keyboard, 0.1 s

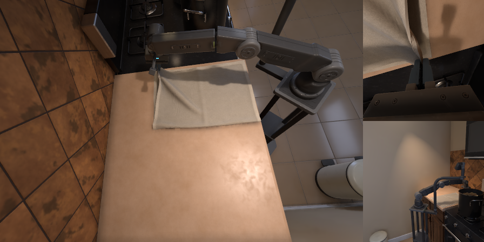R -189 626 539, -22 97 4, -97 -22 -7, 3. Camera 704, -11 92 38, 99 12 0

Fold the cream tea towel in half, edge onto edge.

> a3 f9 w1 x3
